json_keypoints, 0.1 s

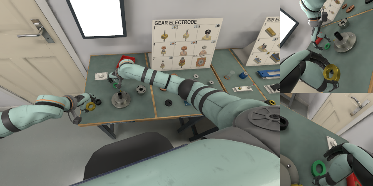R 523 -7 847, 0 0 -100, 77 64 0, 53, tips 13 7 105, 20 73 106, 5 72 106. L 380 135 909, 0 1 -100, -79 62 1, 38, tips 13 -13 105, 20 -64 105, 5 -64 105. Base. Head -17 56. Camera 91 -20 1426, 48 -17 -86, -30 -96 2
{"right": {"points": [522.8, -7.5, 966.9, 494.9, -30.7, 846.9, 550.6, 15.9, 846.9], "thumb": [12.6, 7.3, 104.7], "index": [19.6, 73.0, 105.6], "middle": [5.3, 72.0, 105.6]}, "left": {"points": [380.8, 134.2, 1028.6, 357.4, 153.1, 908.8, 403.3, 117.1, 908.4], "thumb": [13.4, -12.9, 104.7], "index": [20.0, -64.3, 105.2], "middle": [5.3, -63.5, 105.3]}, "base": [0.0, 0.0, 0.000], "head": [-0.300, 0.978]}

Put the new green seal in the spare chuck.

{"right": {"points": [522.2, -5.2, 955.3, 494.7, -28.2, 835.3, 549.7, 17.9, 835.3], "thumb": [12.6, 6.3, 104.7], "index": [19.6, 72.0, 105.6], "middle": [5.3, 72.0, 104.5]}, "left": {"points": [380.9, 134.0, 1028.9, 363.3, 148.5, 909.1, 397.7, 121.5, 908.7], "thumb": [13.7, -30.1, 101.6], "index": [20.0, -55.3, 104.2], "middle": [4.3, -54.5, 103.3]}, "base": [0.0, -0.1, 0.000], "head": [-0.298, 0.978]}
